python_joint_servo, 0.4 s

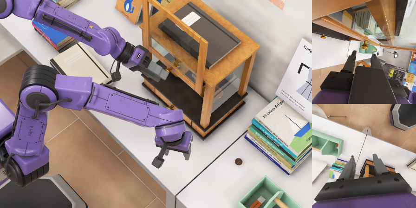R joints 161 -4 -44 107 42 -66 -65, 422 -486 340, 14 -4 -99, -49 87 -10, 52. L joints 123 -11 52 71 -22 -11 61, 578 -249 325, 40 -75 -52, 0 -57 82, 45. Torso joints 729. Camera -64 -925 1725, 34 37 -86, 73 -68 -1
right.servo_j([2.813, -0.076, -0.765, 1.867, 0.728, -1.153, -1.127])
right.gripper.move(0.052)
left.servo_j([2.153, -0.187, 0.906, 1.237, -0.388, -0.185, 1.058])
left.gripper.move(0.045)
torso.move(0.729)

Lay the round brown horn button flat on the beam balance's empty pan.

right.servo_j([2.682, 0.117, -0.567, 1.875, 0.515, -0.518, -1.843])
left.servo_j([2.379, -0.015, 0.844, 1.694, -0.410, 0.038, 1.041])
